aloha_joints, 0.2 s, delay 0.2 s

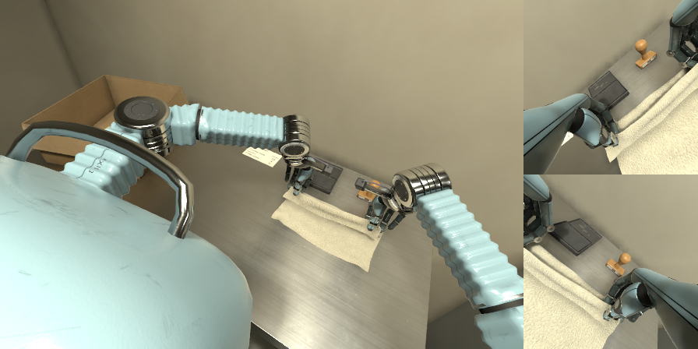R joints 78 57 -54 86 67 -80 44, 644 -179 943, -36 -1 -93, 93 1 -36, 0, tips 16 83 125, 25 97 127, 7 97 127, -11 93 123, -28 95 106. L joints 98 44 -80 81 74 -73 62, 641 38 943, -36 0 -93, -93 0 36, 0, tips 16 -82 125, 24 -97 127, 6 -98 126, -11 -96 122, -27 -99 107. Torso joints 332. Camera 135 -91 1462, 66 33 -68, 51 -85 9
[1.706, 0.763, -1.388, 1.422, 1.293, -1.266, 1.090, 0.00, 0.016, -0.082, 0.125, 0.024, -0.097, 0.127, 0.006, -0.098, 0.126, -0.011, -0.096, 0.122, -0.027, -0.099, 0.107, 1.353, 0.995, -0.944, 1.507, 1.163, -1.388, 0.760, 0.00, 0.016, 0.083, 0.125, 0.025, 0.097, 0.127, 0.007, 0.097, 0.127, -0.011, 0.093, 0.123, -0.028, 0.095, 0.106, 0.332]

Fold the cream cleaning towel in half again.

[1.683, 0.772, -1.400, 1.475, 1.229, -1.224, 1.119, 0.00, 0.016, -0.083, 0.124, 0.024, -0.096, 0.126, 0.006, -0.099, 0.126, -0.011, -0.096, 0.122, -0.027, -0.099, 0.106, 1.300, 1.038, -0.942, 1.619, 1.097, -1.363, 0.870, 0.00, 0.017, 0.087, 0.124, 0.024, 0.093, 0.126, 0.006, 0.095, 0.126, -0.011, 0.093, 0.123, -0.028, 0.095, 0.106, 0.332]
